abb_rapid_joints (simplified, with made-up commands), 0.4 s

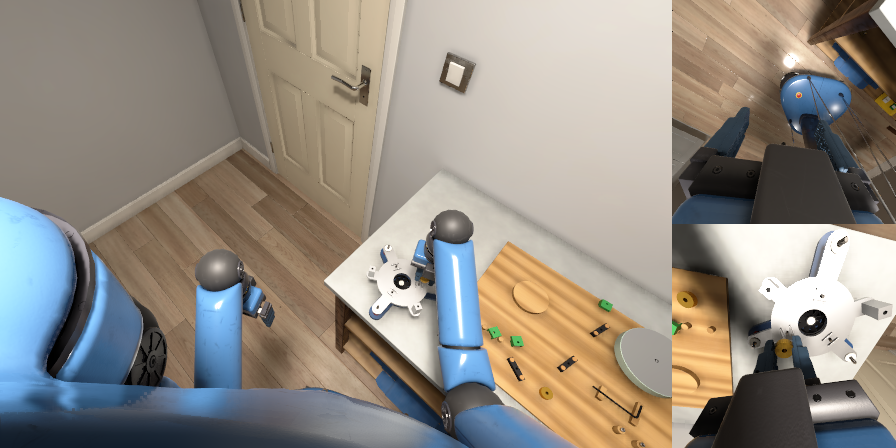R joints -17 13 96 0 -110 -158, 490 -89 89, 0 -1 -100, 8 100 -1, 25. L joints 21 -23 137 0 -114 -21, 264 287 110, 0 0 -100, 0 -100 0, 94. Torso joints 783. Base. Camera 98 22 836, 53 17 -83, 31 -95 0
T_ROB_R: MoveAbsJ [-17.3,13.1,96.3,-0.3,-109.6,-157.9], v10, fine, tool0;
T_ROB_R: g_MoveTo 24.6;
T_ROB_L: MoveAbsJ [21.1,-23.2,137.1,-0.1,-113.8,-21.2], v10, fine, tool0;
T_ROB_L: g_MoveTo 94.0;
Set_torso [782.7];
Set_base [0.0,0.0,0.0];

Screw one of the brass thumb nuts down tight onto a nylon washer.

T_ROB_R: MoveAbsJ [-23.3,25.4,77.8,0.2,-102.8,-165.5], v300, fine, tool0;
T_ROB_R: g_MoveTo 0.0;
Set_base [0.1,0.1,0.0];
